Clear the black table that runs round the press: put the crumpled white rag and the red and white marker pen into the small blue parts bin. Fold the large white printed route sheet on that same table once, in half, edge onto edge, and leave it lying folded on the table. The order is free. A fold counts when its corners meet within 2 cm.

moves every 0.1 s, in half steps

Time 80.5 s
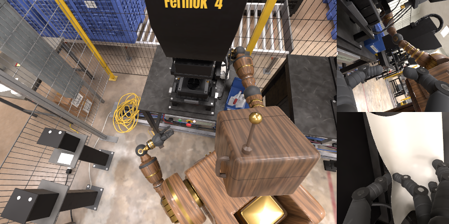C565 R579777482464588531587543478000t500491646i523577645m500507648r477576645e603725378 L481742329586490549515411456033t500526629i523398629m500475631r477398629e472772228

R540500495t500510496m500484493 L502498499
R540500495t500511495m500483492
R537502498 L500500500
R529502500t500509496i500501500m500486494r500502499 L498500501
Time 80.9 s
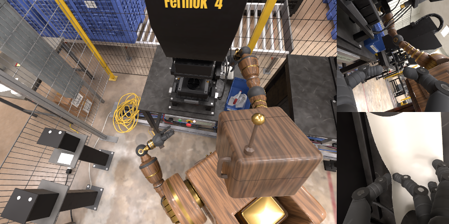C565 R587777481464588531587544478000t500491646i523577645m500507648r477576645e609725377 L482742329586490550515411456033t500526629i523398629m500475631r477398629e472772228

R526502499i500502499m500485493r500503499
R517502499t500510496i500501500m500484493
R509502500t500511495m500483492r500502500
R506502499r500501500
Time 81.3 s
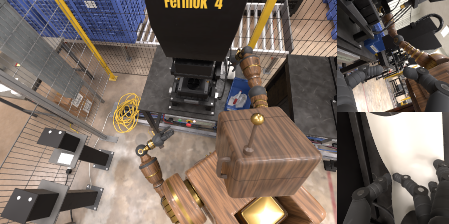C565 R590777481464588531587543478000t500491646i523579645m500507648r477577646e610724377 L482742329586490550515411456033t500526629i523398629m500475631r477398629e472772228

hold
R500502500i500499500
hold
L500500500
L500500500
hold
R503502501
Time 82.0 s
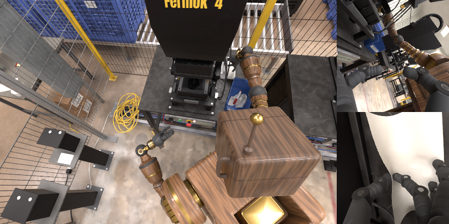C565 R590777481464588531587543478000t500491646i523578645m500507648r477577646e610724377 L481742329586490550515411456033t500526629i523398629m500475631r477398629e472772228

R505502502501504502500
R511502504t500510495i500501500m500484492r500502499
R513502505500504500500t500503497i500509496m500493495r500505498
R511500506500504500500t500493499i500518490m500506498r500517491
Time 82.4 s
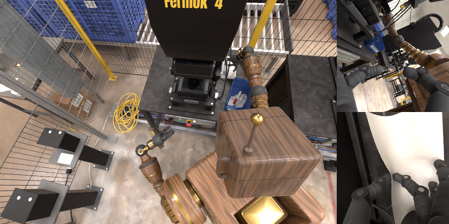C565 R593777481465588532587543475000t500491645i523582643m500507648r477578645e611723377 L482742329586490550515411456033t500526629i523398629m500475631r477398629e472772228

R506498504t500488499m500513498r500523486
R503496501t500487500i500513491m500514499r500521485
R500492500i500511491r500514488
R499490498t500495500m500505500r500507494
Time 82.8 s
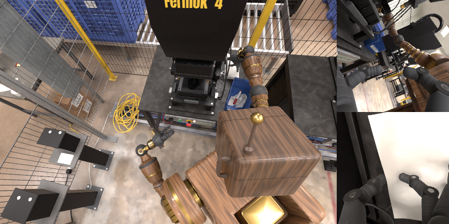C565 R593776482465588532586543475023t500479645i523599632m500520646r477601630e611723377 L482742329586490550515411456033t500526629i523398629m500475631r477398629e472772228

R500490500t500499500r500503497
R500492500
R500492500r500499501
R502490499
